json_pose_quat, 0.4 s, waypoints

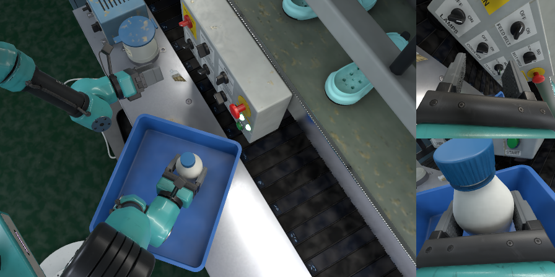R 644 -24 125, 89 41 -21, 42 -91 0, 71. L 720 232 206, 98 -17 -12, -4 -71 70, 59. Camera 510 -289 1117, 21 28 -94, 78 -62 -1
{"right": {"position": [0.644, -0.024, 0.125], "rotation": [0.133, -0.760, -0.168, -0.614], "gripper": 0.071}, "left": {"position": [0.720, 0.232, 0.206], "rotation": [0.307, 0.713, 0.225, 0.589], "gripper": 0.059}}

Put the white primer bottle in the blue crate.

{"right": {"position": [0.644, -0.024, 0.113], "rotation": [0.129, -0.761, -0.162, -0.615], "gripper": 0.061}}
